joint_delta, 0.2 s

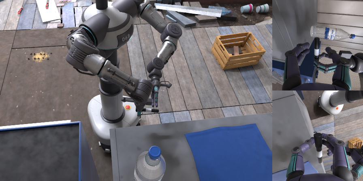R joints 135 33 26 84 -36 -69 -110, 370 -232 95, -10 14 -99, -58 80 17, 9, tips 0 -9 95, 8 11 96, -8 11 97. L joints 71 7 94 90 4 30 69, 403 -165 98, 58 -80 -18, 10 -15 98, 32, tips 0 22 96, 8 -21 97, -8 -21 97. Torso joints 328. Camera 613 -630 872, -32 49 -81, 79 61 5

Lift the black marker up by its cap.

R498499501499501500500491t500519489i500485493m500485493 L500499500498500498500499t500500500i500500500m500500500
